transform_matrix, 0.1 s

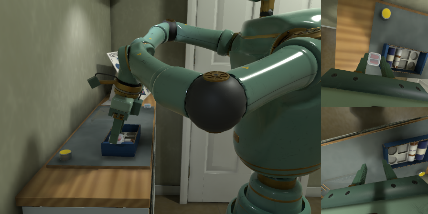R 511 -80 92, 14 7 -99, -1 100 7, 45. L 535 168 91, 26 -7 -96, -7 -100 5, 34. Base. Camera 424 818 349, -1 -96 -26, -100 1 1
right matrix: -0.990 -0.007 0.142 0.511 0.003 0.997 0.073 -0.080 -0.143 0.073 -0.987 0.092; gripper: 0.045
left matrix: 0.963 -0.066 0.260 0.535 -0.049 -0.996 -0.069 0.168 0.263 0.054 -0.963 0.091; gripper: 0.034
base: 0.000 0.000 0.000

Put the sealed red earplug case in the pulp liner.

right matrix: -0.991 -0.018 0.133 0.507 -0.011 0.998 0.055 -0.121 -0.134 0.053 -0.990 0.092
left matrix: 0.961 -0.057 0.270 0.531 -0.045 -0.998 -0.051 0.153 0.272 0.037 -0.962 0.092; gripper: 0.032
base: 0.000 0.000 -0.001
